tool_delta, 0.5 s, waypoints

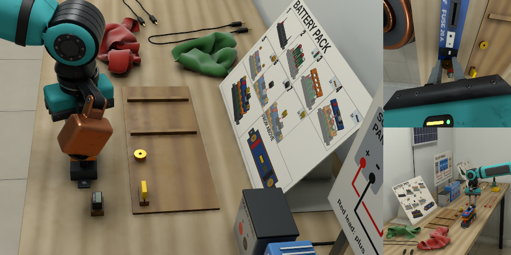R -138 615 657, 1 100 0, 87 -1 49, 25. Camera 719, 7 65 75, 99 -11 0

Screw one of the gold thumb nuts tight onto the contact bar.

R500499499501500649475
